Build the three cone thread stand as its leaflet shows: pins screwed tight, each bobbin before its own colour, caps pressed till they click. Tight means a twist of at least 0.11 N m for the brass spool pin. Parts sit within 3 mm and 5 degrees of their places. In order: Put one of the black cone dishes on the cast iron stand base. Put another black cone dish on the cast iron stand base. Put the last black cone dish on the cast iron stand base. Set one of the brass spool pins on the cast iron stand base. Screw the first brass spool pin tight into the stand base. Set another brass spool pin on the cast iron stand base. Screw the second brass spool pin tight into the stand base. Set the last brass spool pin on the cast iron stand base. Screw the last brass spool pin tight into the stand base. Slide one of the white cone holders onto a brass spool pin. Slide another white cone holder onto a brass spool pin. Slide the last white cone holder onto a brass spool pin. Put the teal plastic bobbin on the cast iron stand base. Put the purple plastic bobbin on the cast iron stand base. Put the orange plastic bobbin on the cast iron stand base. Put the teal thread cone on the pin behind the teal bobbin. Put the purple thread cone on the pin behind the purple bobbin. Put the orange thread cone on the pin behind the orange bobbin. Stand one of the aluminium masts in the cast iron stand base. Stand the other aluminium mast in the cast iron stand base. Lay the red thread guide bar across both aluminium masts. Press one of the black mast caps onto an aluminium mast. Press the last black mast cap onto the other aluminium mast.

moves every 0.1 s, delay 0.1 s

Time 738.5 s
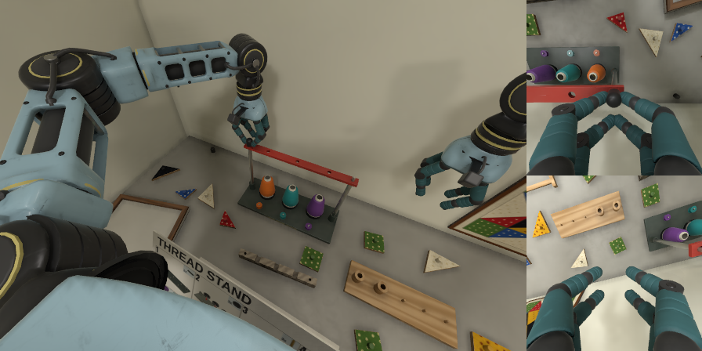C550 R593587316499600500425499566030t519477631i519523631m481523631r481478631e618548244 L494597368501600500411501545012t519513629i519486630m481496630r481506630e429540326 E528550

L500503500
L500503499
hold
L500503498
hold
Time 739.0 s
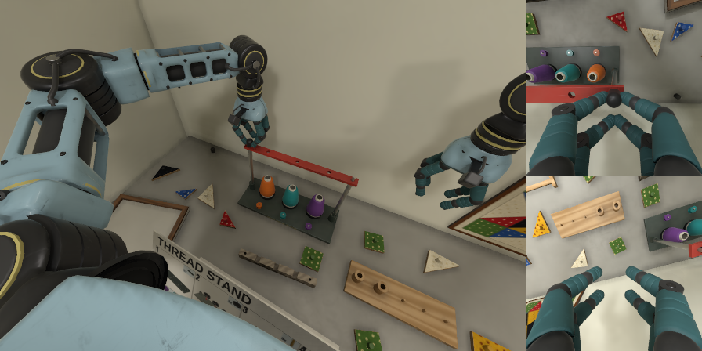C550 R593587316499600500425499566030t519477631i519523631m481523631r481478631e618549244 L494598369501600500411501545012t519513629i519486630m481496630r481506630e429540326 E528550

hold
L500501499
L500500499t500482492i500529484m500528481r500472482
L500499499t500494498i500510496m500510495r500490495
Lt500501500i500499500m500499500r500501500
L500499499t500503500i500497500m500497500r500503500
Lt500505500i500495500m500495500r500505500
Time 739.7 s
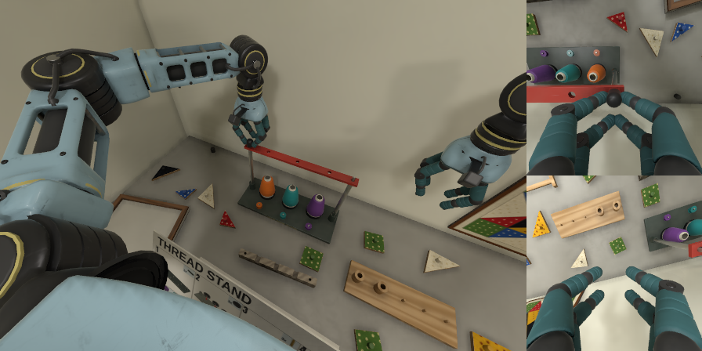C550 R593587316499600500425499566030t519477631i519523631m481523631r481478631e618549244 L494598369501600500411501545015t519515630i519484630m481495631r481508631e429540326 E528550

Lt500510500i500490500m500484500r500514500
Lt500510501i500490501
Lt500503501i500495501m500488500r500510500
Lt500500501i500497501m500493500r500506500
L500499499m500496500
